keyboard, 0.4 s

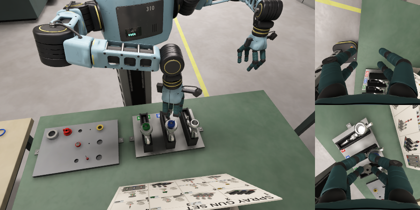R 65 522 410, 12 99 -3, -32 1 -95, 5, tips 19 -12 130, 19 10 128, -19 16 131, -19 -17 131. L 408 499 665, 2 100 -9, 31 -9 -95, 49, tips 19 33 131, 19 -33 131, -19 -33 131, -19 33 131. Base. Camera 715, 1 77 64, 100 -1 0

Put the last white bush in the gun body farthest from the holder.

R> d81 f11 s12
